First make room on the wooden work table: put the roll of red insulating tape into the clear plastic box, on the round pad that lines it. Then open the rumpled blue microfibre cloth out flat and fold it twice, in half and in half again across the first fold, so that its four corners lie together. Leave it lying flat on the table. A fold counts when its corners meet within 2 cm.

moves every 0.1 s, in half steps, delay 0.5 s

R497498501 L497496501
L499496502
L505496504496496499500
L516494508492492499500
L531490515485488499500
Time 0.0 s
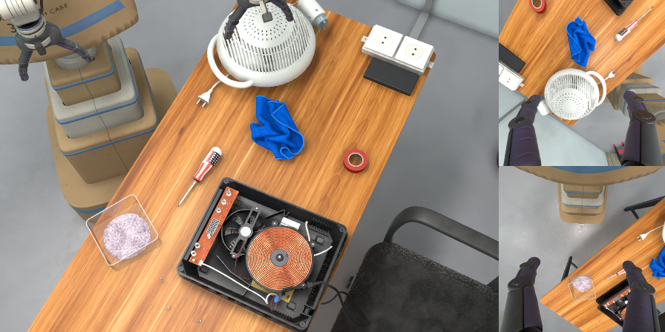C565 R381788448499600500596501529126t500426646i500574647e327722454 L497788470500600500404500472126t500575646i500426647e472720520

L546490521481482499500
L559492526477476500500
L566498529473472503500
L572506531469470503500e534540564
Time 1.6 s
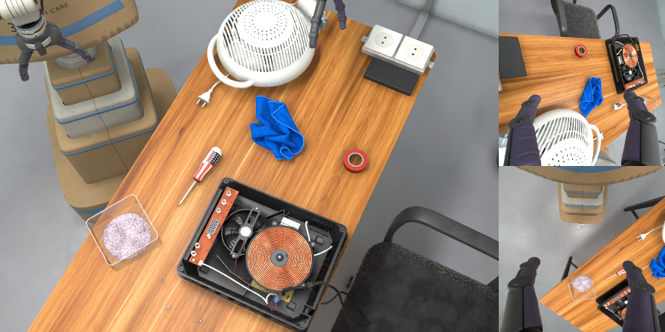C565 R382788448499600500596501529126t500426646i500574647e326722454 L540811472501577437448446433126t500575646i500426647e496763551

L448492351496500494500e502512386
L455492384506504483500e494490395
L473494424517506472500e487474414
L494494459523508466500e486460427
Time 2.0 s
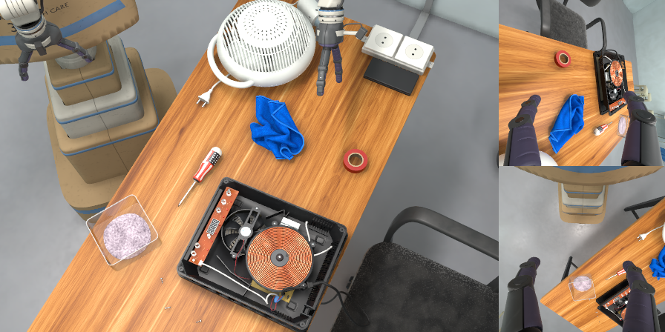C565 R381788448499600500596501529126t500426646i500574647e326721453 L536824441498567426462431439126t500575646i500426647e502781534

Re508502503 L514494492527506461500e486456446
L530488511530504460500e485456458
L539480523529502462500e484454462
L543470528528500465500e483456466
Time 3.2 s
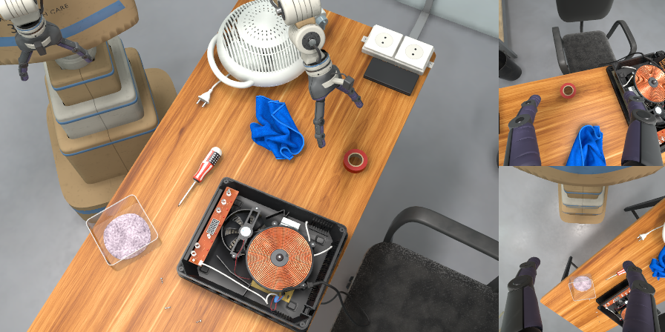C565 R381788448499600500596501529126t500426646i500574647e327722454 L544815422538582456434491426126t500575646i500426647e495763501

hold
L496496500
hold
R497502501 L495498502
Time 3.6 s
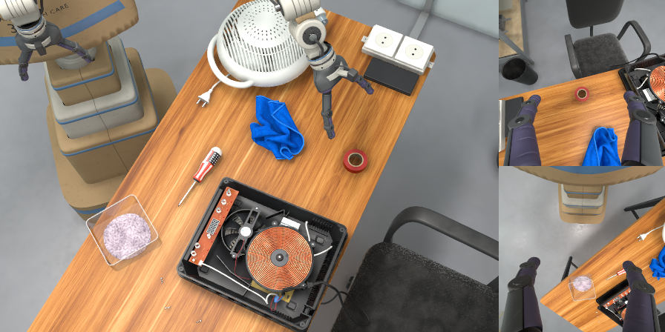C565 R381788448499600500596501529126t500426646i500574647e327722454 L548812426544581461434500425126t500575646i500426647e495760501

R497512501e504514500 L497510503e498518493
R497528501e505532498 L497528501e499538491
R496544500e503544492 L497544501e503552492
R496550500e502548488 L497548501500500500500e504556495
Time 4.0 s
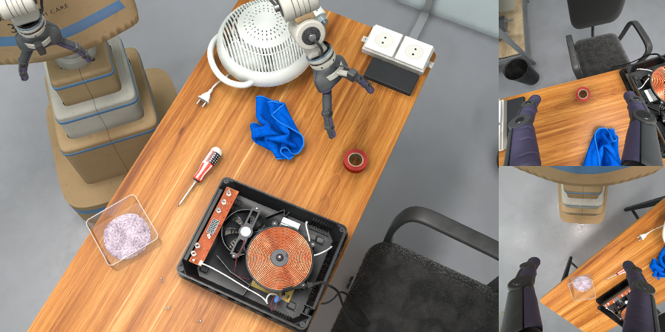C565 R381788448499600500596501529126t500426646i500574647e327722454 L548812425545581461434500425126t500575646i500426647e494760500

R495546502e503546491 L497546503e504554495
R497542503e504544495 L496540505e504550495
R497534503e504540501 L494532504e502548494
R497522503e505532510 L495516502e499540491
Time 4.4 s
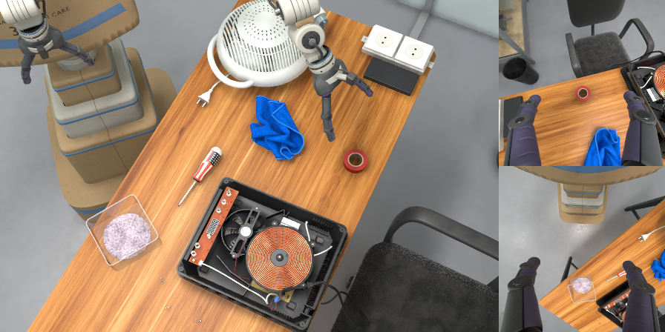C565 R382794447499600500596501529126t500426646i500574647e327727453 L548818425545581462434500425126t500575646i500426647e495767500

R497506503
hold
hold
hold
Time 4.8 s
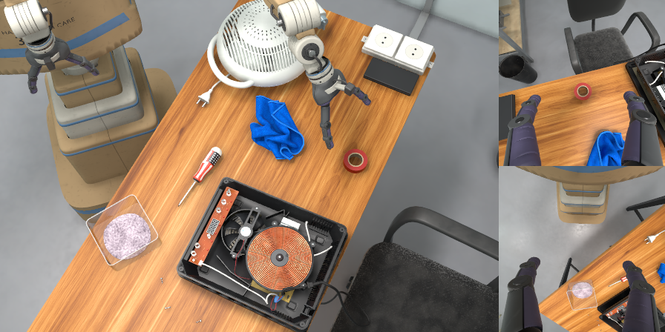C565 R382804447499600500596501529126t500426646i500574647e326736451 L548828425544581462434500425126t500575646i500426647e496778501

L497498501
L500510500t500498501i500502501
L503532497498500499500t500494502i500509503
L509556493t500491500i500507500
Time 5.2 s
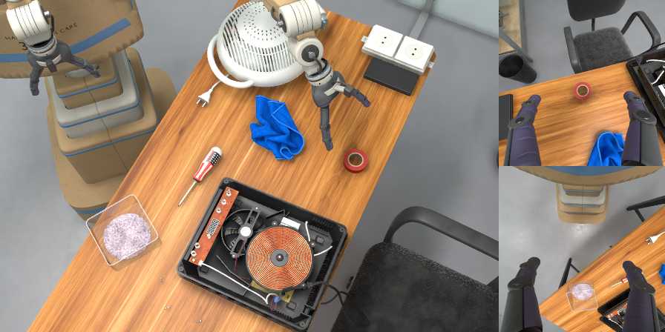C565 R381805448499600500596501529126t500426646i500574647e326738452 L548828425544581461434500425126t500575646i500426647e496780500

L515572488497500497500t500497500i500502500
L517580487t500497500i500506501
R495498502 L519584488497500497500t500495499i500505499
L517578487t500491499i500509499
L512560491t500492499i500507498
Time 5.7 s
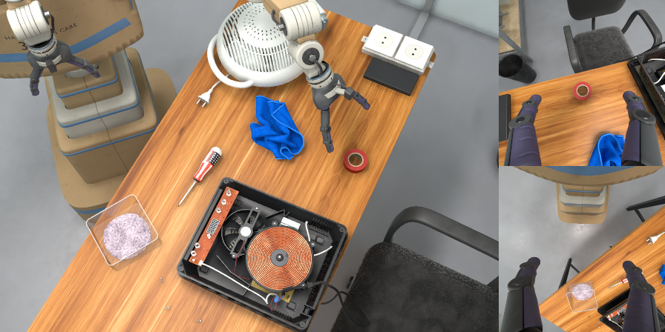C565 R381805448499600500596501529126t500426646i500574647e326738452 L549833424544581461434500425124t500571647i500430648e497784500

L507544494t500499500i500501500
L503540497t500502500i500501500
L501536496t500500499i500501500
L504536495498500499500t500499500i500500499
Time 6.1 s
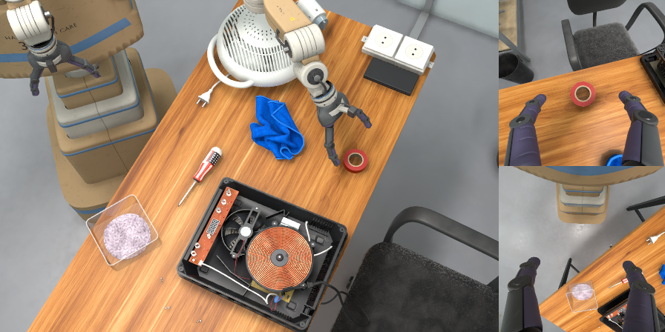C565 R381805448499600500596501529126t500426646i500574647e326738452 L553851421546580461434500424109t500564647i500438648e497792497

L503526497t500494501i500509501
Lt500498500i500500499
Lt500495500i500507501
Lt500491500i500514501
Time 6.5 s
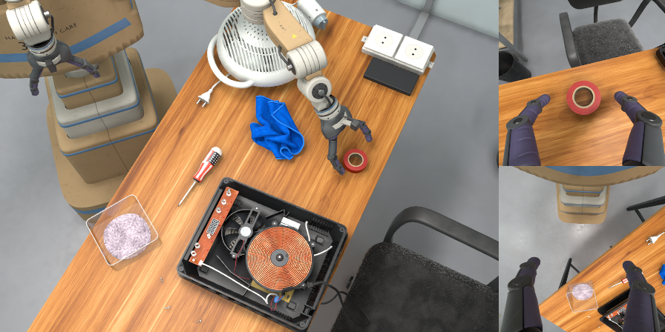C565 R381805448499600500596501529126t500426646i500574647e326738452 L555862420546579460434500425103t500561646i500441647e495797494

hold
Lt500490500i500518500
Lt500489500i500520499
Lt500489499i500519498
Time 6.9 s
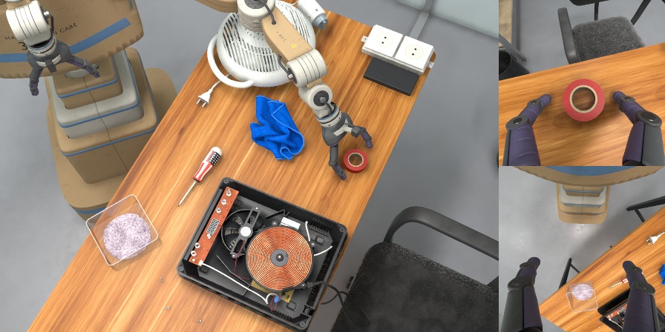C565 R381805448499600500596501529126t500426646i500574647e326738452 L556866419546579460434500424096t500557646i500444647e494799492

L495500502t500488499i500517498
L494486504500500500500t500486498i500515497
L488458509t500483497i500518496
L483426511t500483497i500519496
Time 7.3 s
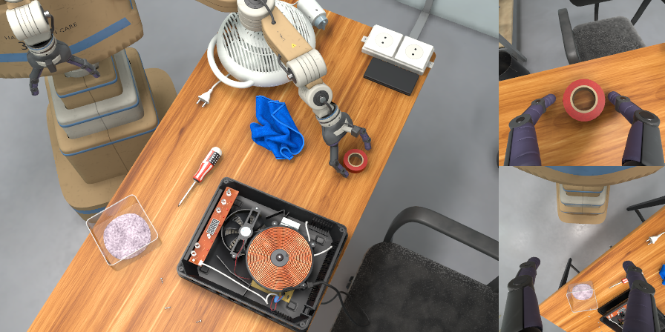C565 R381805448499600500596501529126t500426646i500574647e326738452 L557866419547579460435500424076t500547646i500454647e494799492

L476404513i500520496
L462398505500502500500
L440402491500508500500
L420420473502514501500
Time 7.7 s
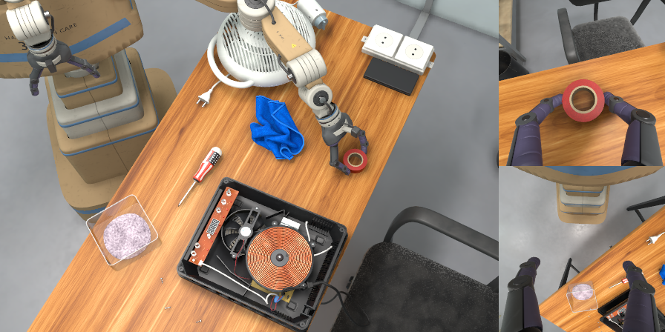C565 R381805447499600500596501529126t500426646i500574647e326738452 L556865419546579460434500425056t500539646i500466646e495797494

L403444456502518501500
L397464445502522501500
L394474440501524503500
L399478439501524503500
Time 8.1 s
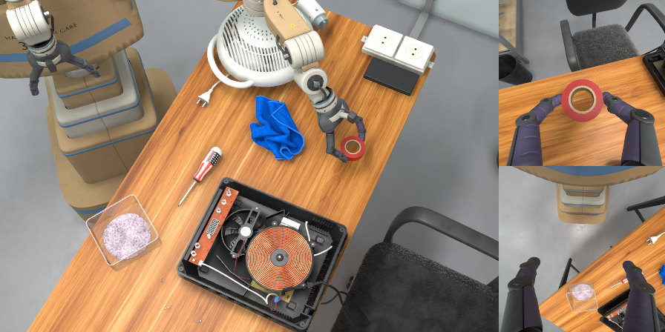C565 R381805448499600500596501529126t500426646i500574647e326738452 L550846420546578458433500425055t500537646i500465646e497788500

L396480436502524501500
L394484440500522500500
L388486446499522502500
L384488451501524503500e464482459
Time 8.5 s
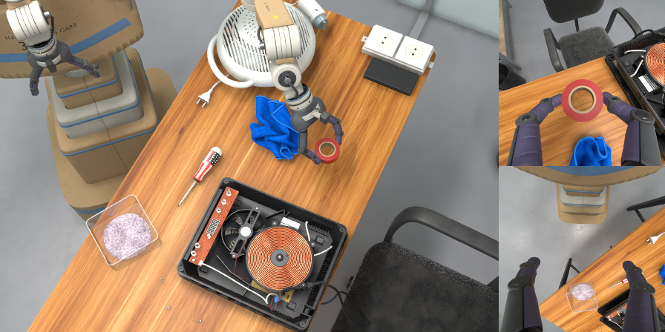C565 R381805447499600500596501529126t500426646i500574647e326738452 L530836410540579453423501436055t500537646i500465646e494784494

L385488454502524501500e458476457
L381488454500526500500
L379490458502526501500
L377492463504528501500
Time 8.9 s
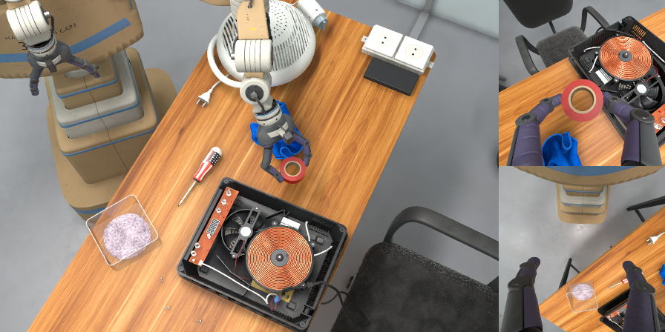C565 R381805447499600500596501529126t500426646i500574647e326738452 L508833396531579447414500450055t500537646i500465646e488782484

L381494469504528501500
L378498472502530501500
L376498478502528501500
L371498480502528501500
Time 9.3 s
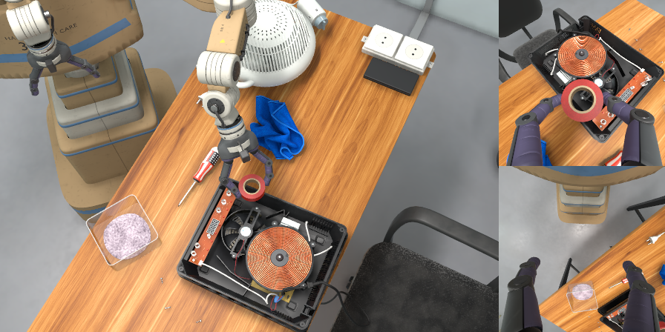C565 R381805448499600500596501529126t500426646i500574647e326738453 L483831385521580443406500466055t500537646i500465646e479778475

L370502482502528501500
L372504483504528501500
L370502482504528501500
L374502484502528501500
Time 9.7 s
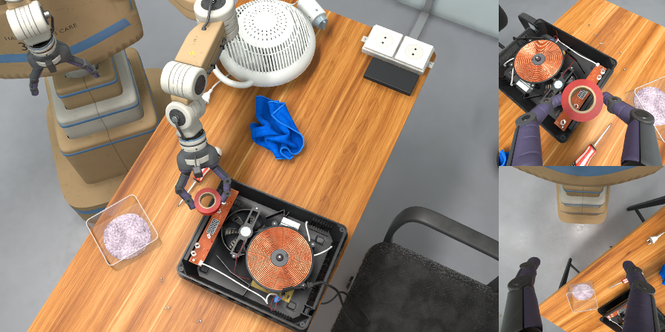C565 R381805448499600500596501529126t500426646i500574647e327738453 L457831378509581442401501486055t500537646i500465646e468777467

L388510487502526501500
L421524490502520501500
L458542493e468520488
L488540498
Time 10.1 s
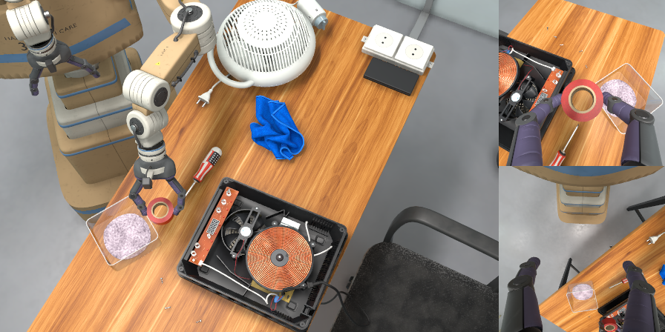C565 R381805448499600500596501529126t500426646i500574647e327738453 L429832374496583444400500507055t500537646i500465646e453776459

L497522501
hold
L500496504
hold
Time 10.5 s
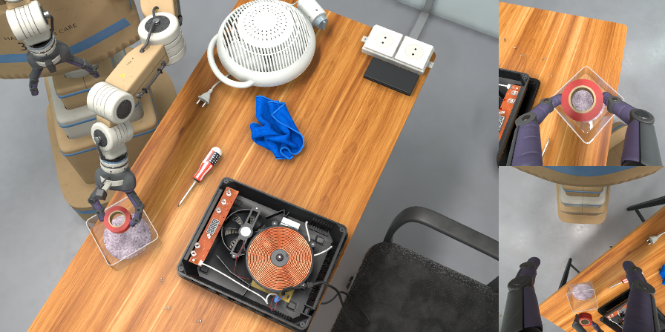C565 R381805448499600500596501529126t500426646i500574647e327738453 L408836371487584447403500523055t500537646i500465646e441778456

hold
hold
hold
L499494504
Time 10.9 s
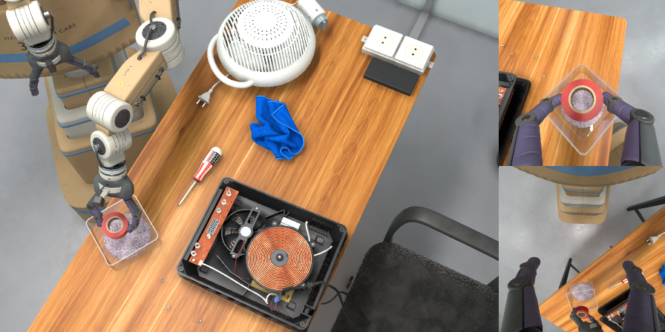C565 R381805448499600500596501529126t500426646i500574647e327738453 L408841370487584447403500523055t500537646i500465646e442780456

hold
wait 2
L497524501
L496552500
L494568498
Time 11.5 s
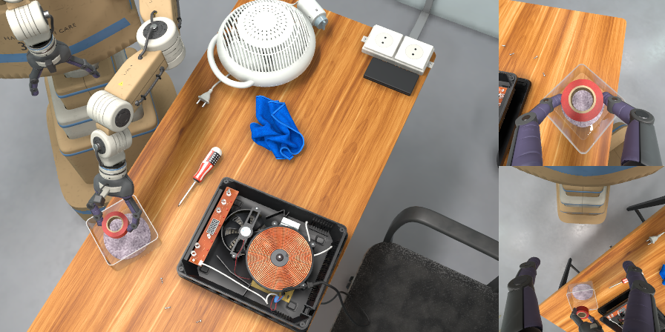C565 R381805448499600500596501529126t500426646i500574647e327738453 L408841370487584447403500523055t500537646i500465646e442780456

L494566498
L496556500
L496546500
L497538501
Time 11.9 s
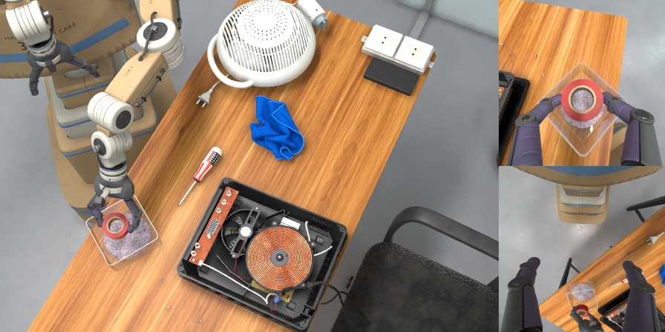C565 R381805448499600500596501529126t500426646i500574647e327738453 L408846370487584447403500523055t500537646i500465646e442783455

L499532502t500489499i500516497
L501518503t500496499i500506499
Lt500501500i500499500
Lt500503500i500497500
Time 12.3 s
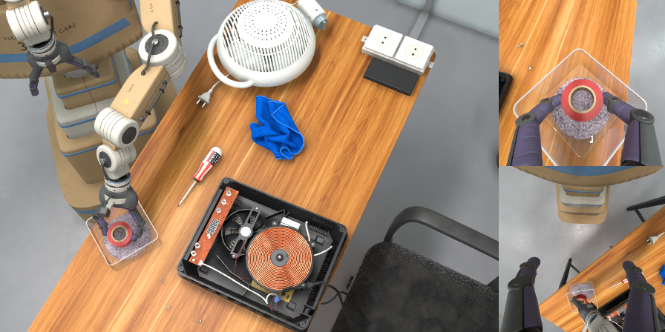C565 R381805448499600500596501529126t500426646i500574647e327738453 L407859369487584447403499523055t500537646i500465646e441791454

Lt500505500i500495500
Lt500508500i500491500
Lt500505500
Lt500502500i500495500
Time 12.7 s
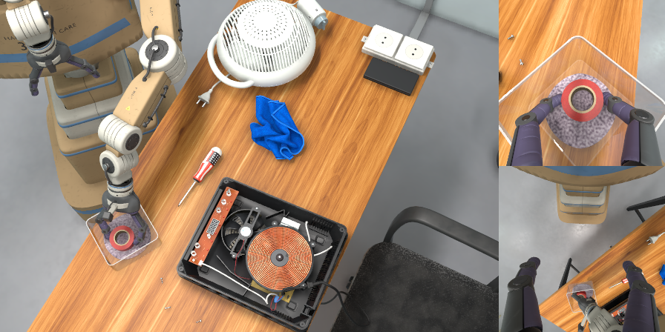C565 R381805448499600500596501529126t500426646i500574647e327738453 L407864369487584447403500523057t500538646i500465646e441794454

hold
hold
L499472502
L501444503
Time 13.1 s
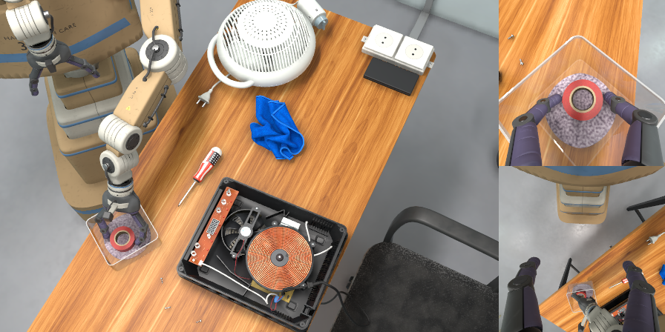C565 R381805448499600500596501529126t500426646i500574647e327738453 L407864369487584447403500523072t500546646i500457646e441793454

L501418503
L500404504
L506400513
L519406524t500502500i500497500
L544432544503488499500
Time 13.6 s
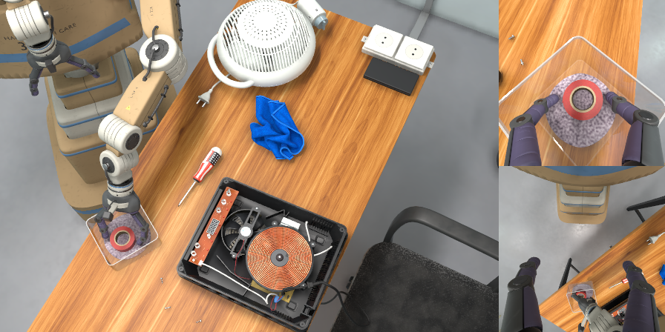C565 R381805447499600500596501529126t500426646i500574647e327738453 L407860369487584447403499523073t500545646i500456646e441790454

L571454562504476500500t500504500i500495500
L588478575504470501500
L591494576504470501500t500505500i500495500e587488542
L593500579504472500500e576474549
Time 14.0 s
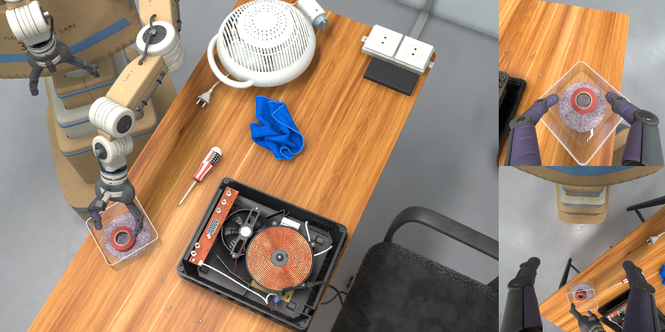C565 R381805448499600500596501529126t500426646i500574647e327738452 L408841370487583446403500523073t500545646i500455646e444778456

L591498578504472500500t500505500i500496500e565462556
L591498578504472501500i500497500e560466558
L590500580506472502500t500504500i500496500e555474559
L589500582506470500500t500503500i500496500e547472562
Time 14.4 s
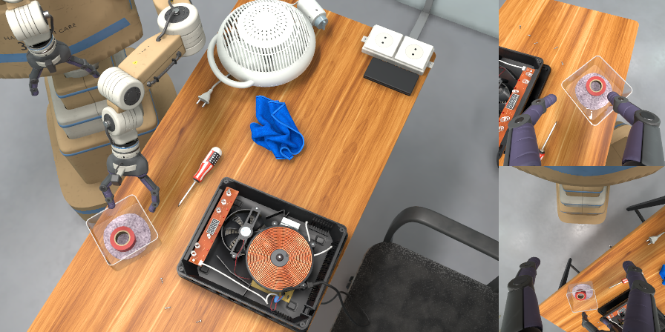C565 R381805448499600500596501529126t500426646i500574647e327738453 L424833383495584446400499507082t500549646i500451646e461773464

L587498581504470500500t500504500i500496500e542474565
L590498580504470500500t500504500i500496500e541478568
L592500581504472500500t500504500i500496500e542488571
L594502581504472500500t500504500i500496500e538492571
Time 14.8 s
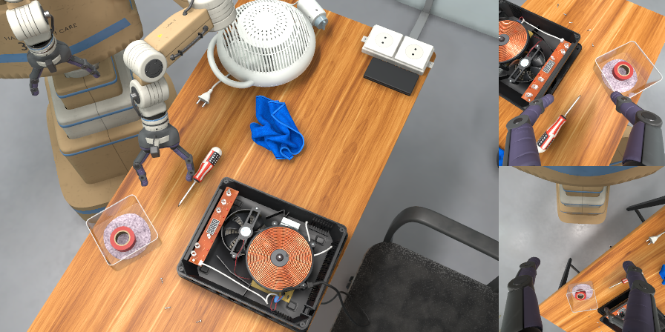C565 R381805448499600500596501529126t500426646i500574647e327738453 L444833399506585447401498486091t500554646i500447646e476766477

L594502581504470501500t500504500i500496500e538504571
L590502580504470501500t500504500i500496500e537514569
L589504582506472500500t500504500i500495500
L591500576504472500500t500503500i500496500
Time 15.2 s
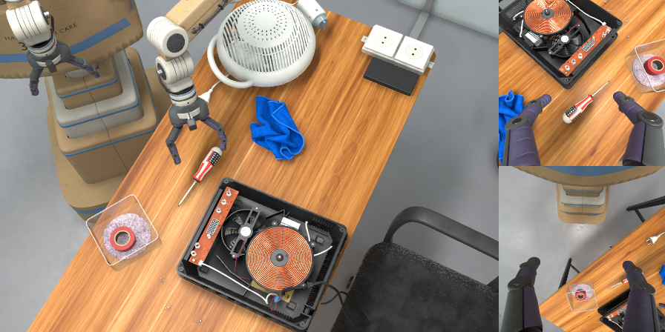C565 R381805448499600500596501529126t500426646i500574647e326738453 L463833416516586452406498466100t500559646i500442647e485762492

L590496569504472500500t500503500i500496500
L569498555504478500500
L547500541503484499500
L523500523
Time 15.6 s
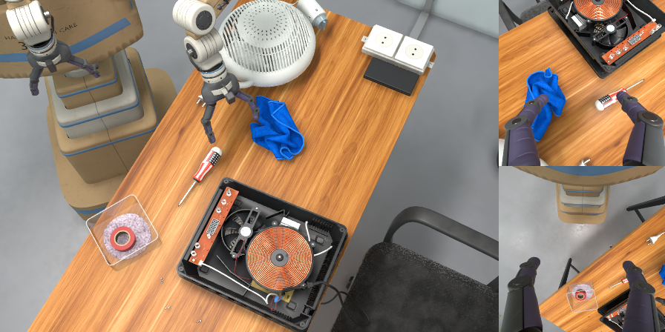C565 R381805448499600500596501529126t500426646i500574647e326738452 L484834433525587457415498447110t500564646i500437647e494764509

L507498509
hold
hold
hold
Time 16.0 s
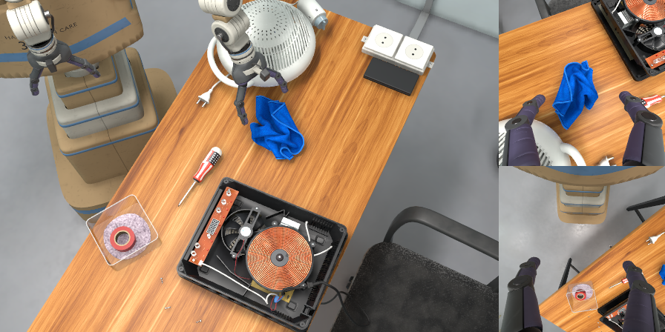C565 R381805448499600500596501529126t500426646i500574647e326738452 L501835447530588464426499433119t500568646i500433647e498771520

hold
L496494500
L496494499
hold
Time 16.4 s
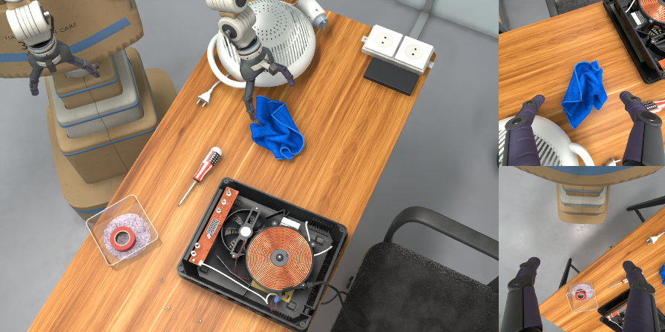C565 R381805448499600500596501529126t500426646i500574647e326738452 L503835449532588465427499431119t500568646i500432647e499771521

hold
hold
L497502501510502497500t500494500i500505500
L499510502518506496500t500488500i500511500e486474469
L501518503527510495500t500488500i500512500e480468456
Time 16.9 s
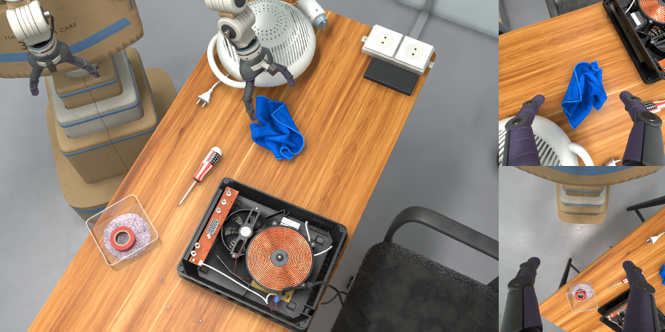C565 R381805448499600500596501529126t500426646i500574647e326738452 L503835448532588465427499431119t500568646i500432647e498771520

L504522501532514495500t500492500i500511500e477468447
L501524503534514495500t500495500i500512500e473472439
L499524502532514495500t500496500i500512500e470478436
L499524502532514495500t500495500i500512500e469488433
L499524502532512495500t500493500i500512500
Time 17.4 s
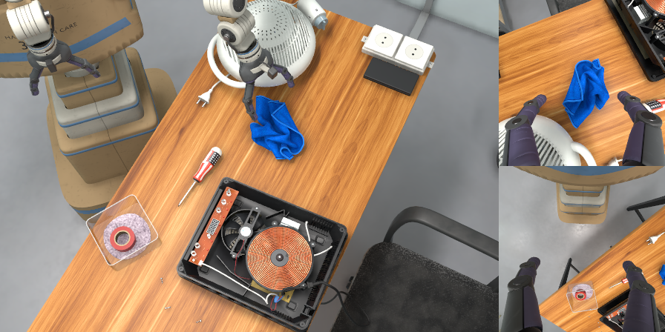C565 R381805448499600500596501529126t500426646i500574647e326738452 L503837448533590472425507434103t500560646i500440647e496767515

L499526502523508496500t500492500i500512500
L499528502511506498500t500492500i500512500
L499534504t500492500i500512500
L499540504500500500500t500492500i500510500
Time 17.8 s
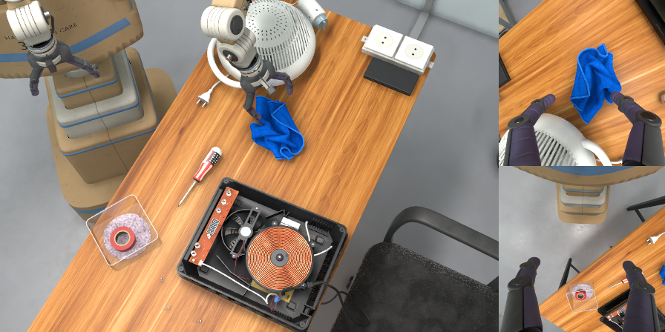C565 R381805448499600500596501529126t500426646i500574647e326738452 L504843449534594492419525446082t500552646i500454647e490761502

L499540502t500489500i500505500
L497536501t500488500i500504500
L497522501t500488500
Lt500496499i500511498
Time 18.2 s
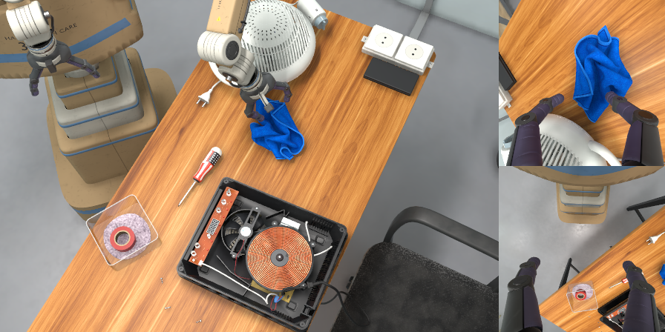C565 R381805448499600500596501529126t500426646i500574647e326738453 L505849449536593504417534455059t500543646i500467647e488764494

Lt500496500i500501500
hold
Lt500499500i500499501
Lt500495500i500502500
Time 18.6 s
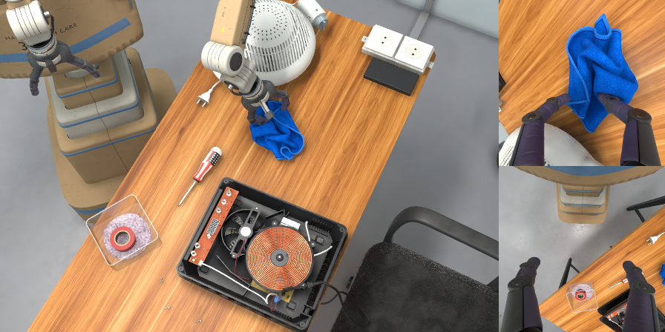C565 R381805448499600500596501529126t500426646i500574647e326738452 L505858450536593504417534455038t500530646i500475647e488768492

Lt500494498i500509497
Lt500494500i500505500
L499494504t500496500i500504500
Lt500497501
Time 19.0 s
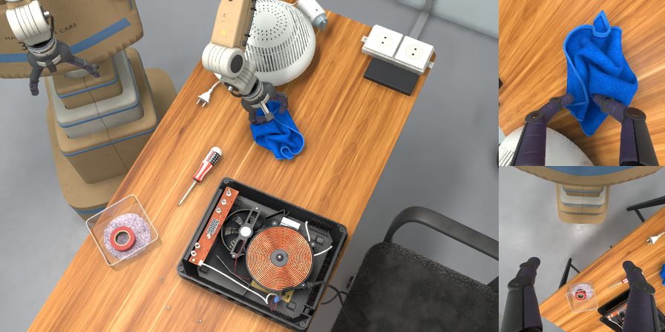C565 R381805448499600500596501529126t500426646i500574647e326738452 L505859450536593504417534455030t500525646i500478647e489768493

Lt500496500i500503500
Lt500496499i500506499
Lt500489495i500517493
Lt500496498i500505498
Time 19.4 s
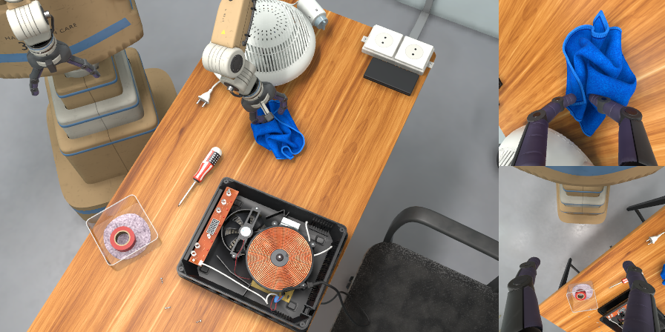C565 R381805448499600500596501529126t500426646i500574647e326738452 L505858450536593504417534455018t500519646i500484646e489768493

Lt500491497i500512495
Lt500502501i500499501
Lt500494498i500511496
Lt500486494i500522489
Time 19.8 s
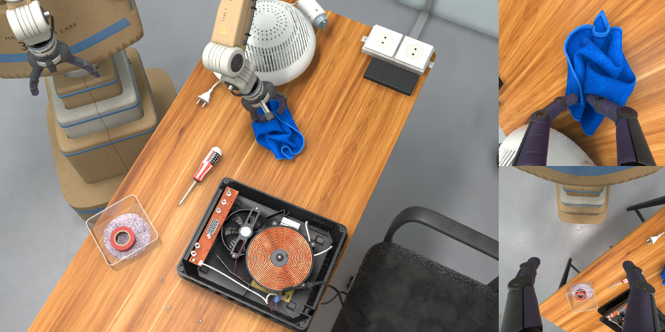C565 R381805448499600500596501529126t500426646i500574647e326738452 L505858450536593504417534455005t500513644i500491645e489768493

Lt500483492i500524486
Lt500483492i500524486
hold
L501482503499500502500
L509460503498500506500
L518442504495500509500
L526434505493500508500i500525486
